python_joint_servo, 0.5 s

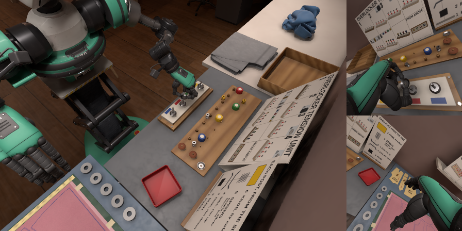R joints 88 75 -47 123 -100 93 -137, 451 -280 1122, 0 0 -100, 100 0 0, 96, tips 15 -12 123, 21 106 124, 4 106 125, -13 107 122, -28 104 102. L joints 34 49 -34 131 25 -97 69, 464 199 891, 3 -6 -100, -93 -36 -1, 14, tips 18 -26 107, 17 -66 108, 7 -44 65, -10 -42 58, -22 -41 52. Torso joints 229. Base. Camera 793 -237 1525, -39 43 -81, 76 65 -3
right.servo_j([1.544, 1.314, -0.822, 2.143, -1.753, 1.630, -2.391])
right.gripper.move(0.096)
right.move_thumb(0.015, -0.012, 0.123)
right.move_index(0.021, 0.106, 0.124)
right.move_middle(0.004, 0.106, 0.125)
right.move_ring(-0.013, 0.107, 0.122)
right.move_little(-0.028, 0.104, 0.102)
left.servo_j([0.600, 0.860, -0.596, 2.289, 0.434, -1.694, 1.211])
left.gripper.move(0.014)
left.move_thumb(0.018, -0.026, 0.107)
left.move_index(0.017, -0.066, 0.108)
left.move_middle(0.007, -0.044, 0.065)
left.move_ring(-0.010, -0.042, 0.058)
left.move_little(-0.022, -0.041, 0.052)
torso.move(0.229)
base.move(0.000, 0.000, 0.000)

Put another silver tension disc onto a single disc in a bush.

right.servo_j([1.544, 1.313, -0.822, 2.144, -1.754, 1.631, -2.391])
left.servo_j([0.579, 0.880, -0.580, 2.311, 0.453, -1.684, 1.208])
left.gripper.move(0.000)
left.move_thumb(0.017, -0.030, 0.105)
left.move_index(0.018, -0.061, 0.106)
left.move_little(-0.021, -0.041, 0.052)
